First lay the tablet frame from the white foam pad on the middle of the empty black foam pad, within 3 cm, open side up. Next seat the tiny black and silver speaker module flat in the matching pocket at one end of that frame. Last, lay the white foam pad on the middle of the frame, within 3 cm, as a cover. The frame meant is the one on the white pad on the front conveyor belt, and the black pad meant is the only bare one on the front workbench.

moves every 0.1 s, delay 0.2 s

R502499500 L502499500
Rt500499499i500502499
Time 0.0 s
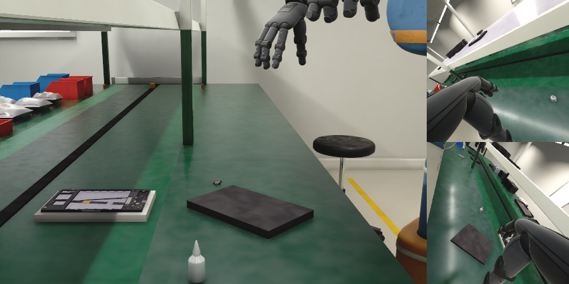C513 R543514517500600500428500430096t517487622i529606624m506607625r482607621e564441609 L542491396500600500572500569096t517513622i529394623m506393625r482393621e637447396

R501498500t500492497i501509496m500505498r500502499
Rt500484492i502516491m500514492r499510495
Rt500480488i503523484m500518487r499513491
Rt500484488i502516488m500517487r498520485
Ri501509490m500512490r498514489
Rt500496496r499509493
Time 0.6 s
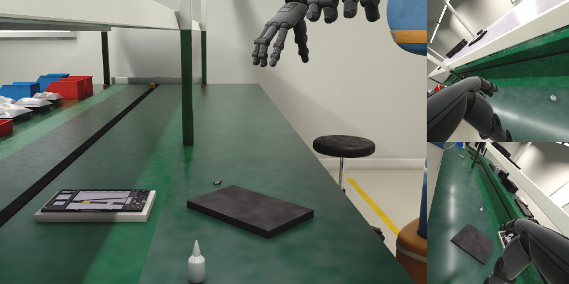C513 R543514517500600500428500430096t517469612i531624613m506622615r481618614e564441609 L542491396500600500572500570096t517513622i529394623m506393625r482393621e637447396

Rr500503497
Rr500502498
Lt507496501i500497499m500499500
Lt537474501i501488494m500491498r500496499
Lt558444488i503473483m500475493r499487495
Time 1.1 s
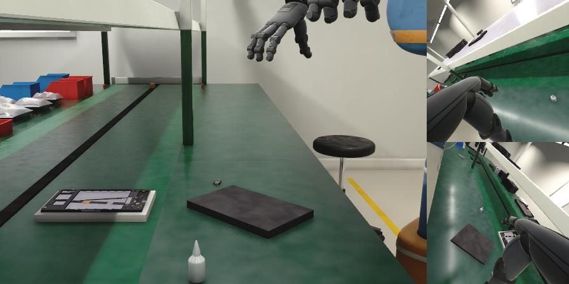C513 R543514517500600500428500430096t517463607i532630606m506631607r480631604e564441609 L542491396500600500572500570096t519512622i529393623m506393625r482393621e637447396

Lt550419467i504469477m500467487r497473485
Lt510413454i503477481m500471484r497470480
Lt482437463m500480484
Lt481471483i501494494m500491491
Lt490493497i500496496m500498499
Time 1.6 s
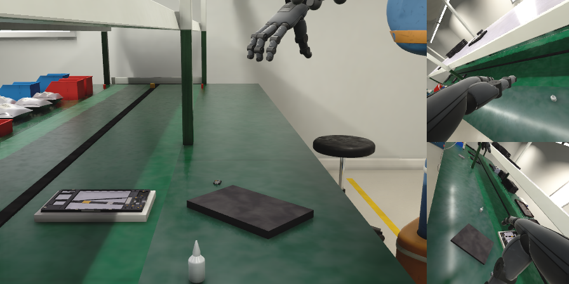C513 R543514517500600500428500430096t517463607i532630606m506631607r479631604e564441609 L542491396500600500572500570033t573408579i533363604m506353607r479360602e637447396

Lt496504508i499505504m500525517r501512510
Lt490511514i498513511m500581515r506559521
Lt482516516i497526518m500604474r509597493
Lt477516511i498520513m500576446r507585450
Lt483513508i499513507r503542440
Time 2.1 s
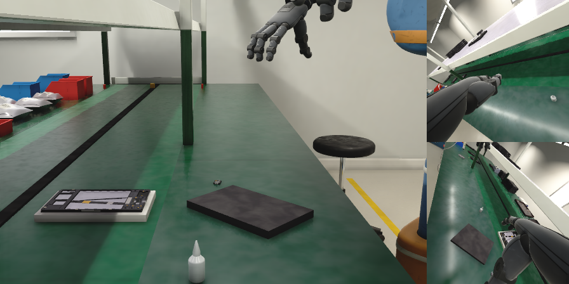C513 R543514517500600500428500430096t517463607i532630606m506631607r479631604e564441609 L542491396500600500572500570000t554410589i531375613m506432617r484421619e637447396

Lt490506501i499507503
Lt496503500m500500493
Li500502501m500499494
Re506506502
Re516516503
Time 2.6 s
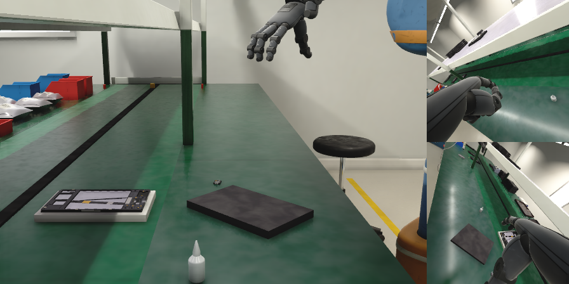C513 R543514517500600500428500430096t517463607i532630606m506631607r479631604e564441609 L542491396500600500572500570000t536423594i530390621m506460567r487463559e637447396

Re523522503
Re525524502
Re525524500
Re526525498
Re526524496 L501498500
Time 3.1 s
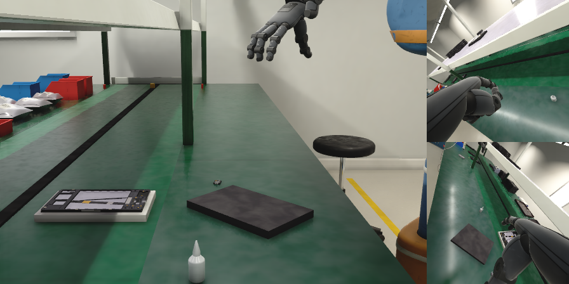C513 R543514517500600500428500430096t517463607i532630606m506631607r479631604e576452610 L542491396500600500572500570000t535423595i530390621m506460565r487463559e637447396

Re521520495
hold
hold
hold
R494506499501501501500t500504502i499496504m500495504r500496504 L504505501500504501500
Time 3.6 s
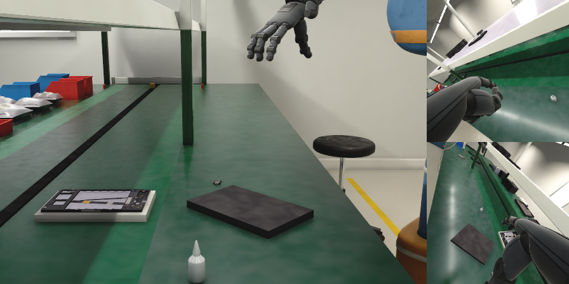C513 R543514517500600500428500430096t517463607i532630606m506631607r479631604e585460608 L542491396500600500572500570000t535423595i530390621m506460565r487463559e637447396

R485513498502502502500t500504503m500495505r501495505 L506513502500508502500
R476521495503503503500t500505503i499495504m500495504r501495504 L508521501500512502500
R470526494504503505500t500504505i499494504m500495504r501494504 L509526502499515503500
R467529494505503505500t500504505i499495504m500495504r501495504 L510530503499516503500
R466530494505504505500t500504504i500499501m500499501 L510530503500517503500
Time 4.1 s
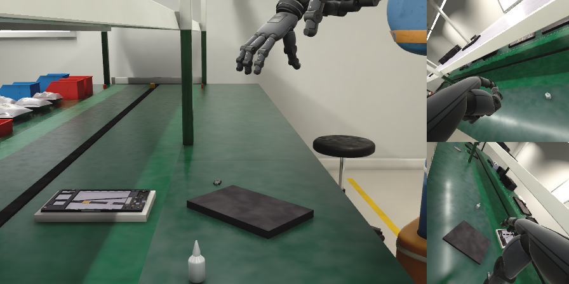C513 R533523515496600505426500433096t517469611i531624611m506625613r480625609e580466602 L544500397497600499583503556000t535423595i530390621m506460565r487463559e643452394

R466530494505504505500t500510505i500495503m500497501 L510529503500517503500
R466529494504504505500t500500501i500499501m500499501 L510530503500517503500
R466529494504504505500t500503501i500497501m500498501 L510530503500517503500e513507496
R466530494505504505500t500495497i500501499m500500501 L510529502500517503500
R465530493505503505500t500497498 L510529503500517503500
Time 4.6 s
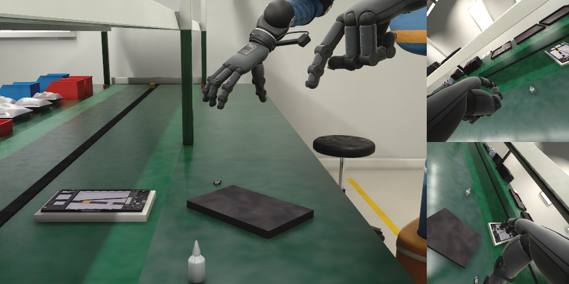C513 R513540512489598515421500439096t517474616i531619615m506621615r481621612e574478588 L548517399492600500596507527000t535423595i530390621m506460565r487463559e652459391

R465529493504503505500i500502500 L510530503500517503500
R466529494504504505500 L510530503500517503500
R467529494504504505500 L510528503499517503500
R470526494504503505500 L509525503499515503500
R474523496504503504500 L508522502500513503500
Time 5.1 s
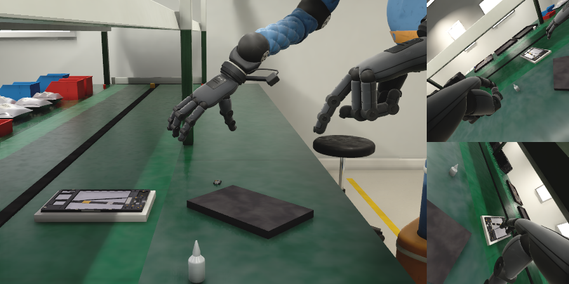C513 R493557509482595525417499445096t517472614i531621614m506622616r481621612e568486569 L553534401488599503599513495000t535423595i530390621m506460565r487463559e655461392

R476521497503503504500 L507520502500512502500
R475521496503503504500 L507520502499512502500
R475522495503503504500 L507521503499513503500
R478519496503502504500 L507519502500512502500
R484515497502502503500 L506515502500509502500
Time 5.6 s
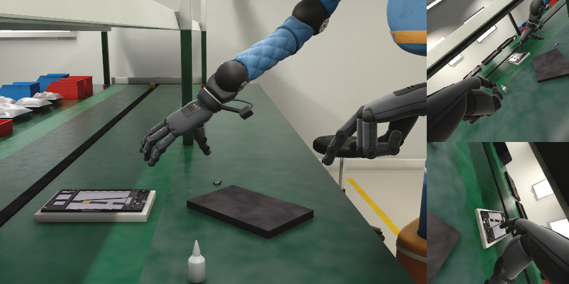C513 R477570507478592533414497449096t517472614i531621614m506622616r481621612e562488547 L556546401484599506594517472000t535423595i530390621m506460565r487463559e653468398

R491508498501501502500 L504508502499506502500
R498502499 L504502502
hold
hold
hold
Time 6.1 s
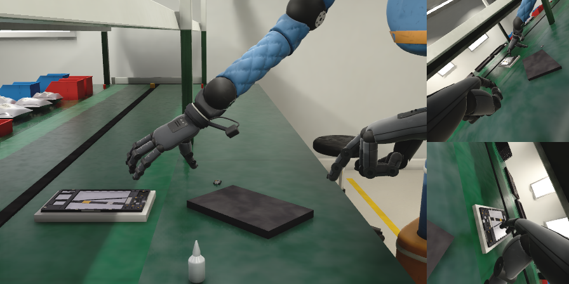C513 R472575506476591535413496450096t517472614i531621614m506622616r481621612e557485536 L557551402483598507591519463000t535423595i530390621m506460565r487463559e651472403

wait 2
R502496501 L502497501
hold
R502497501
L502498501
R502498500
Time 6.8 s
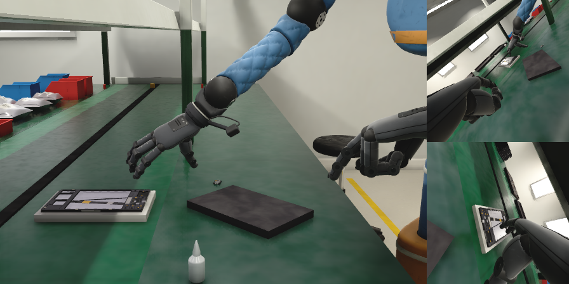C513 R472575506476591535413496450096t517472614i531621614m506622616r481621612e558486537 L557551402483598507591519463000t535423595i530390621m506460565r487463559e652471403

hold
hold
hold
R501497500e499503502
Re500506505
Re500508507 L502497500e502503494
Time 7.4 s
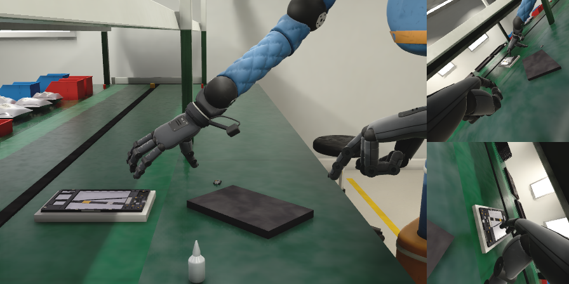C513 R473575506476591535413496450096t517472614i531621614m506622616r481621612e558486538 L557551402483598507591519463000t535423595i530390621m506460565r487463559e652472402

R501497501e500508507 Le502503493
Re501510508 Le502504493
Re501512508 L501498501e502505492
Re500513509 Le503506491
Re500513509 Le503507491
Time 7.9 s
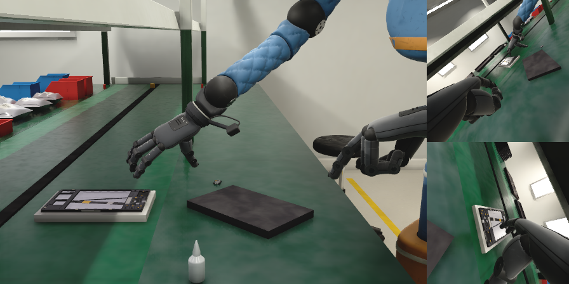C513 R473574506476591535413496450096t517472614i531621614m506622616r481621612e559492543 L557551402483598507591519463000t535423595i530390621m506460565r487463559e654474398

Re500514509 L502498500e503507490
Re499515509 Le503507490
Re499516510 Le503507489
Re499517509 Le503508489
Re498517509 Le503508489
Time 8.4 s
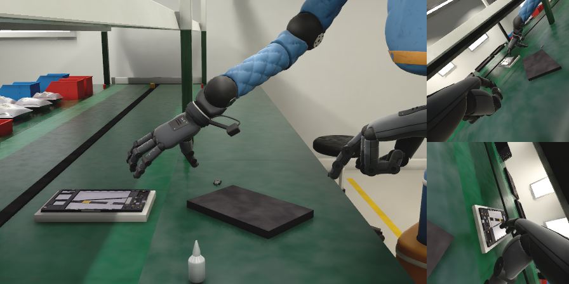C513 R473574506476590535413496450096t517472614i531621614m506622616r481621612e559500549 L557550402483598507591519463000t535423595i530390621m506460565r487463559e657477392

Re497517509 Le502508489
R501497500e497517508 Le502509489
Re497517508 Le502509490
Re497517507 Le502509491
Re496517506 Le501509491
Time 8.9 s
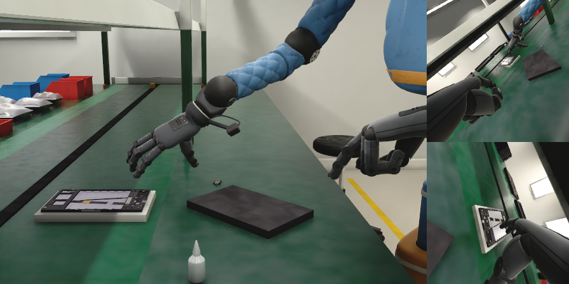C513 R473574506476591535413496450096t517472614i531621614m506622616r481621612e559509555 L557550402483598507591519463000t535423595i530390621m506460565r487463559e659482385

Re496517506 Le501509491
Re496517505 Le501510492
Re495516505 Le501510492
Re495516504 Le501510492
Re495516504 Le500510493
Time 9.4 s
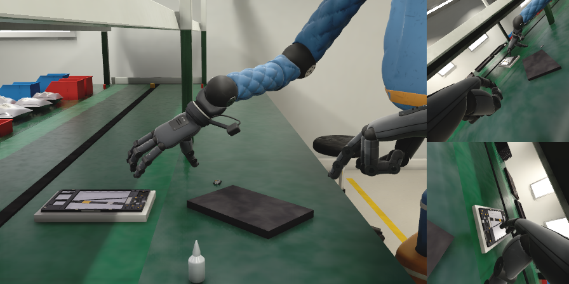C513 R473574506476591535413496450096t517472614i531621614m506622616r481621612e557519560 L557550402483598507591519463000t535423595i530390621m506460565r487463559e660486380

Re494516503 Le500510493
Re494516503 Le500511493
Re494516503 Le500511493
Re494516503 Le500511493
Re493516502 Le500511493
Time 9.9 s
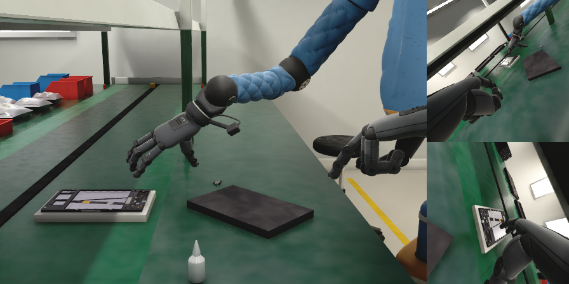C513 R473574506476591535413496450096t517472614i531621614m506622616r481621612e555527563 L557550402483598507591519463000t535423595i530390621m506460565r487463559e661492376

Re493516502 Le499512493
Re493516501 Le499512493
Re493516501 Le499512494
Re492515501 Le499512494
Re492515500 Le498512494
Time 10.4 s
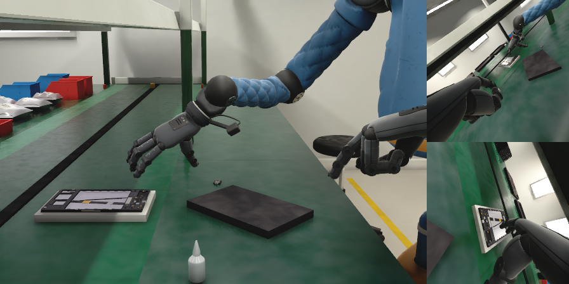C513 R473574506476591535413496450096t517472614i531621614m506622616r481621612e552536565 L557550402483598507591519463000t535423595i530390621m506460565r487463559e662498372

R501499500e492516499 Le498512494
Re492516499 Le498512494
Re491515499 Le498512494
Re491514499 Le497511494
Re492512499 Le497509495
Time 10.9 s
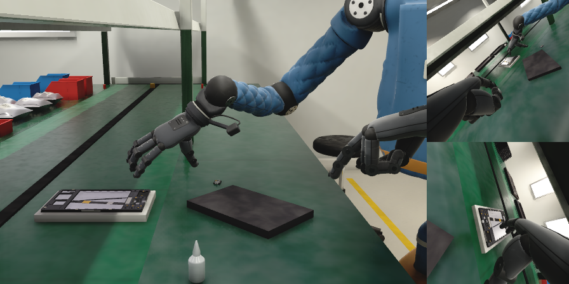C513 R473574506476591535413496450096t517472614i531621614m506622616r481621612e548544566 L557550402483598507591519463000t535423595i530390621m506460565r487463559e661504368

Re494510498 Le498508496
Re495509498 Le498508497
Re495508498 L501500501e498507497
R501500500e495507498 Le497506498
Re496505498
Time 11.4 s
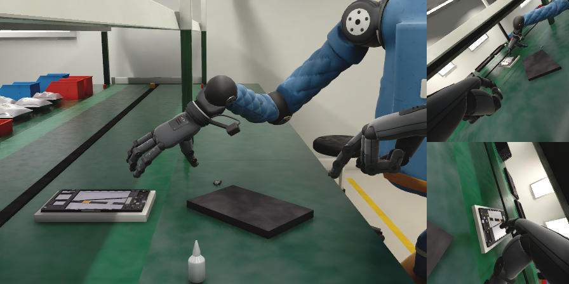C513 R473574506476591535413496450096t517472614i531621614m506622616r481621612e545550567 L557550402482598507591519463000t535423595i530390621m506460565r487463559e661508366

L502500500
Re497504498 Le498504499
hold
hold
hold
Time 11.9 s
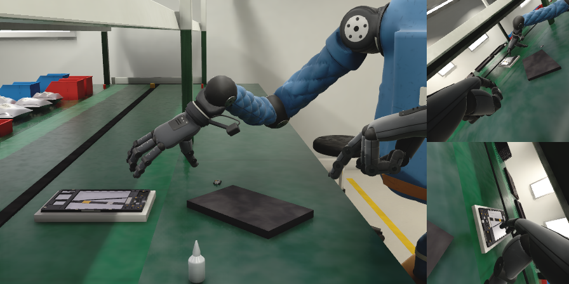C513 R473574506476591535413496450096t517472614i531621614m506622616r481621612e544552567 L558551402483598507591519463000t535423595i530390621m506460565r487463559e661510365

hold
hold
hold
R490500500
R477501500
R464502500
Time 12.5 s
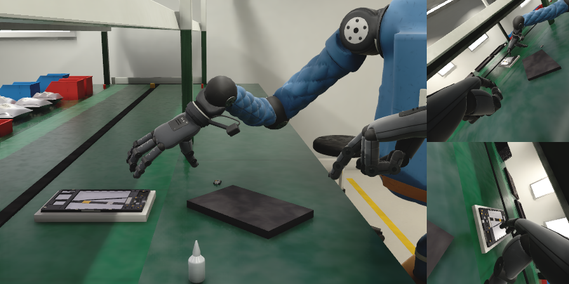C513 R472574506476591535413496450096t517472614i531621614m506622616r481621612e543552566 L557551402483598507591519463000t535423595i530390621m506460565r487463559e661510365

R455504501
R450504501
R450503500
R450503500
R450504500500500501500
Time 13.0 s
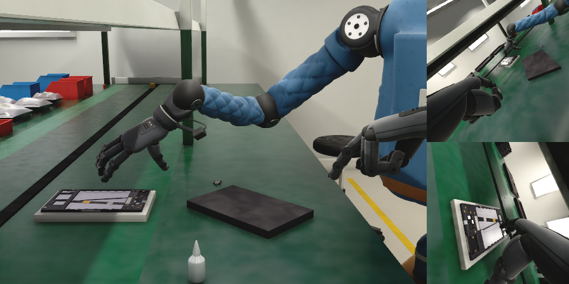C513 R449577507477591535413497451096t517472614i531621614m506622616r481621612e534548555 L557551402483598507591519463000t535423595i530390621m506460565r487463559e661510365

R454504500
R458504500
R465504500
R474502500
R485500500
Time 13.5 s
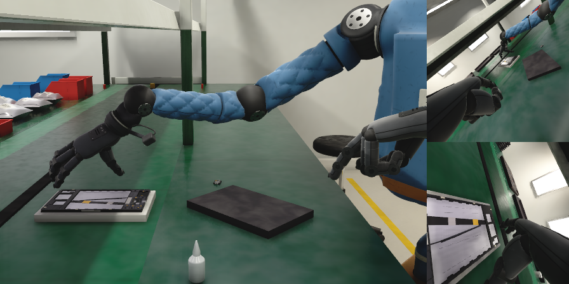C513 R423580507477591535413497451096t517472614i531621614m506622616r481621612e523537537 L557551402483598507591519463000t535423595i530390621m506460565r487463559e661510365

R494499500
hold
hold
hold
R502499500500500500500
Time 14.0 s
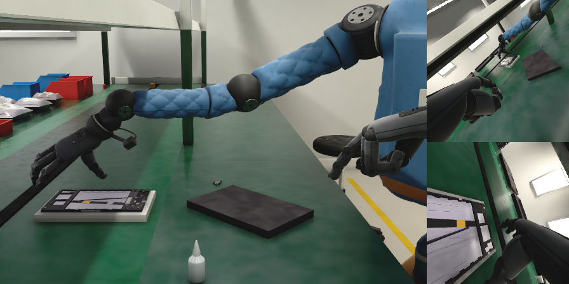C513 R417582507476591535413496451096t517472614i531621614m506622616r481621612e521533532 L557551402483598507591519463000t535423595i530390621m506460565r487463559e661510365

R502505500
R503513499500501500500
R504518499
R504518498
R508510493
R514501487
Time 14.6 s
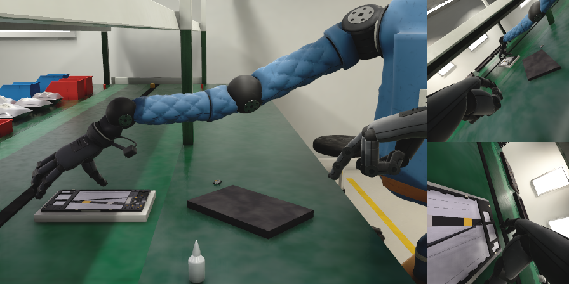C513 R417588507477591536413497451096t517472614i531621614m506622616r481621612e521534529 L557551402483598507591519463000t535423595i530390621m506460565r487463559e661510365

R521498478
R527499468
R531499462
R533499459t502501501i500499500
R533499459
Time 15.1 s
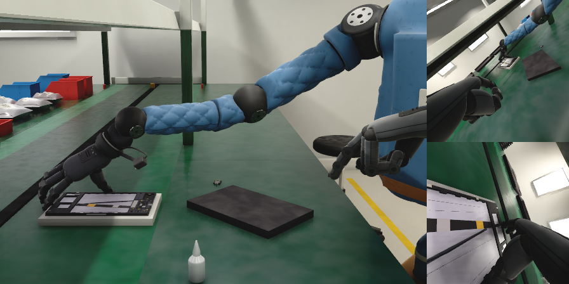C513 R427590495476590535413496451096t515471614i531621614m506622616r481621612e526543529 L557551402483598507591519463000t535423595i530390621m506460565r487463559e661510365

R532499459
R532499460t501500500
R531499461
R529498464
R526498468t502499499
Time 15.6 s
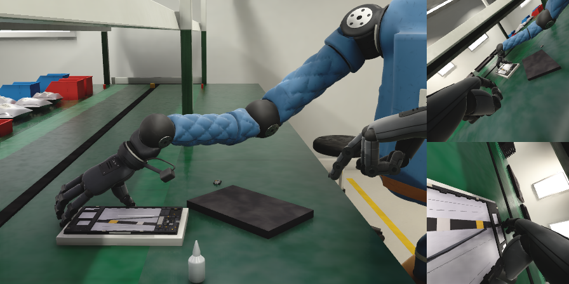C513 R443590473477591535413496451096t517472615i531620614m506622616r481621612e532550521 L557551402483598507591519463000t535423595i530390621m506460565r487463559e661510365

R520498476
R513498484
R504500495t501496498
R497501504
R496502507t500496497
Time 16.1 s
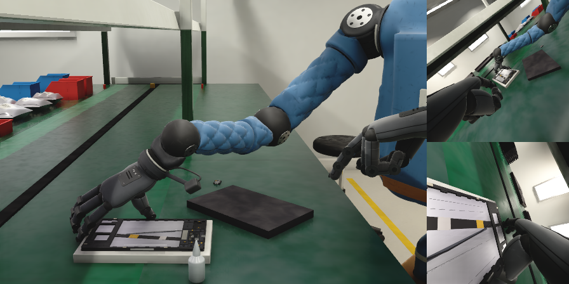C513 R453590459477591535413497451096t518474616i531620614m506622616r481621612e535551515 L558551402483598507591519463000t535423595i530390621m506460565r487463559e661510365

R497503505t500499499
hold
Rt499500501
hold
R501502502t499500500
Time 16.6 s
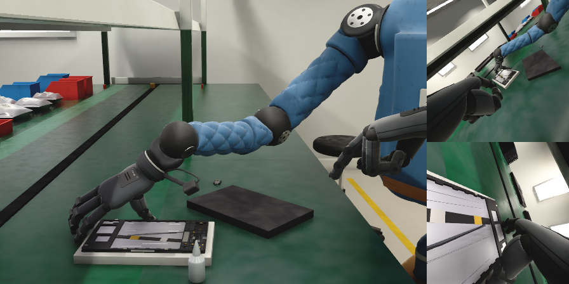C513 R452591460476591535413496451096t517469613i531621614m506622616r481621612e535551516 L558551402483598507591519463000t535423595i530390621m506460565r487463559e661510365

R500501502t500498499 L500498501
R500496502t500497498i500499501e502496496 L500492501e498514505
R501487502e507489492 L501484501e498523511
R501481502e509482489 L502481501e497520515
R502482501t500501501e509482489 L502483501e496515516
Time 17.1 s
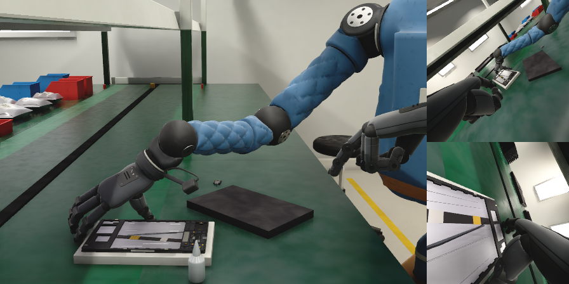C513 R451589461477591536413497451096t516470614i531620615m506622616r481621612e536549514 L557547402483598507591519463000t535423595i530390621m506460565r487463559e660515367

Re507490490 Le494518515
Rt500501501 L500499500
hold
Rt500497498 L501498500500500500500e497503502
hold
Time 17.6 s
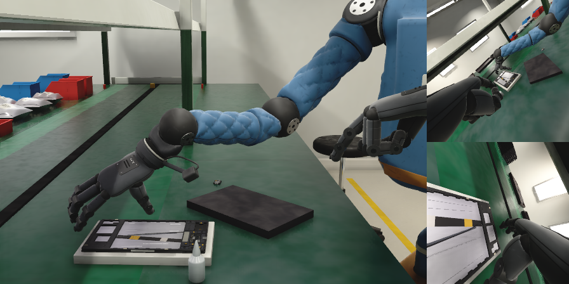C513 R452585461477591536413497451096t517476617i531620615m506622616r481621612e539545511 L557544402483598507591519463000t535423595i530390621m506460565r487463559e659521372

hold
R501494499499502499500 L497502503
R501488497497504498500 L492507508500498501500
R502487493495507496500 L483516516500496501500
R503491490492510494500 L475525524500495501500
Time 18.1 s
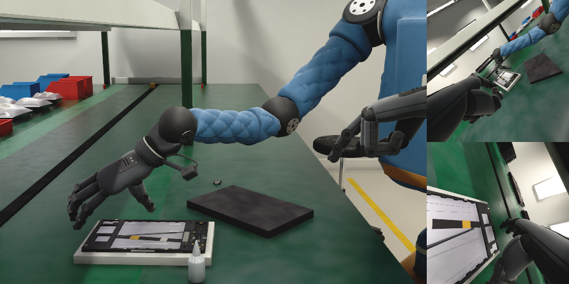C513 R452583460479592534411497454096t517472615i531620615m506622616r481621612e539544510 L556545403482598507591519464000t535423595i530390621m506460565r487463559e658523374

R504494488490512493500 L470531529500494501500
R503495487490513493500 L469531530500493502500
R503495487490513493500 L469531530500493503500
R504495488490513493500 L469531530500494502500
R505495488491513493500 L469531530500494502500
